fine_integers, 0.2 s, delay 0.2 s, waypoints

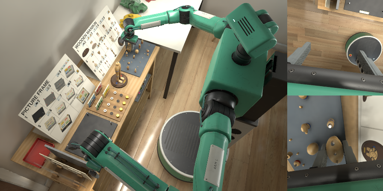R 690 -287 45, 0 0 -100, 100 -1 0, 34. L 436 564 366, 0 0 -100, 0 -100 0, 110. Base. Camera 245 717 1252, 15 -48 -86, -93 -36 4
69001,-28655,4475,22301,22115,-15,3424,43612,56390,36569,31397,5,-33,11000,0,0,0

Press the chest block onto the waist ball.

68997,-28662,4527,22300,22103,9,25,43660,56421,36534,31405,5,-18,11000,-9,54,5
